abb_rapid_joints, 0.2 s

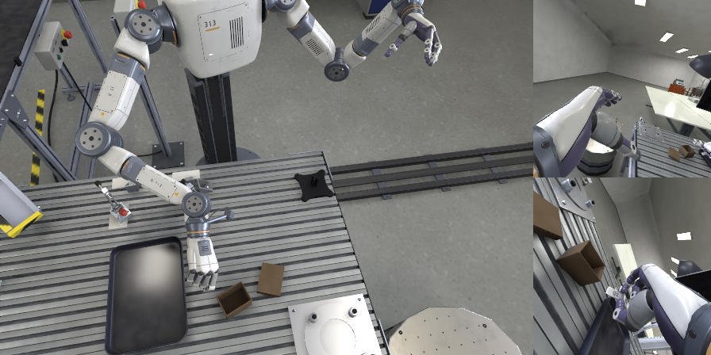R joints 52 46 -70 83 0 -57 52, 696 -372 99, 31 -52 -80, 95 8 31, 4, tips 18 32 107, 19 58 109, 6 44 65, -10 42 57, -22 41 52. L joints 27 33 39 113 78 -88 29, 502 387 450, 41 -78 -47, -89 -23 -39, 96, tips 15 12 123, 21 -106 124, 4 -106 125, -13 -107 122, -28 -104 102. Torso joints 760. Base. Camera 990 -350 1001, -48 29 -83, 49 87 2
T_ROB_R: MoveAbsJ [51.8,46.0,-70.5,83.0,-0.2,-57.2,52.2], vmax, fine, tool0;
T_ROB_R: g_MoveTo 4.1;
T_ROB_R: Set_thumb [17.8,32.2,107.2];
T_ROB_R: Set_index [18.7,58.4,108.6];
T_ROB_R: Set_middle [6.2,44.2,64.8];
T_ROB_R: Set_ring [-10.0,42.1,57.5];
T_ROB_R: Set_little [-21.6,41.1,52.3];
T_ROB_L: MoveAbsJ [27.1,32.5,39.3,112.8,78.1,-88.1,28.6], vmax, fine, tool0;
T_ROB_L: g_MoveTo 96.0;
T_ROB_L: Set_thumb [15.0,12.0,123.1];
T_ROB_L: Set_index [21.1,-105.6,124.2];
T_ROB_L: Set_middle [4.0,-106.2,125.3];
T_ROB_L: Set_ring [-12.6,-106.9,121.5];
T_ROB_L: Set_little [-28.1,-104.4,102.2];
Set_torso [760.4];
Set_base [0.0,0.0,0.0];

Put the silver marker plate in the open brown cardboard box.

T_ROB_R: MoveAbsJ [54.0,45.7,-72.7,81.3,1.6,-49.5,44.8], vmax, fine, tool0;
T_ROB_R: g_MoveTo 0.1;
T_ROB_R: Set_thumb [18.5,36.6,104.6];
T_ROB_R: Set_index [19.3,53.1,106.3];
T_ROB_R: Set_middle [6.3,44.3,64.8];
T_ROB_R: Set_ring [-10.4,41.5,58.0];
T_ROB_R: Set_little [-21.0,40.2,52.9];
Set_base [-0.1,-0.1,0.0];
